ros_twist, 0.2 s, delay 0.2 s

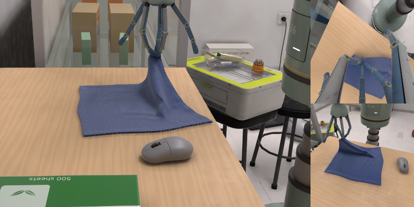R 500 -99 114, 0 0 -100, 33 94 0, 3, tips 0 -6 192, 108 -35 187, 5 7 192, -5 7 191, -115 -37 184. Camera 664 1132 470, -12 -92 -38, -99 12 4

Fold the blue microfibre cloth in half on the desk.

twist: {linear: {x: 0.190, y: -0.005, z: -0.068}, angular: {x: 0.03, y: 0.00, z: -0.58}}
gripper: {position: 0.003}
thumb: {thumb_x: 0.000, thumb_y: 0.000, thumb_z: 0.000}
index: {index_x: 0.000, index_y: 0.000, index_z: 0.000}
middle: {middle_x: 0.000, middle_y: 0.000, middle_z: 0.000}
ring: {ring_x: 0.000, ring_y: 0.000, ring_z: 0.000}
little: {little_x: 0.000, little_y: 0.000, little_z: 0.000}
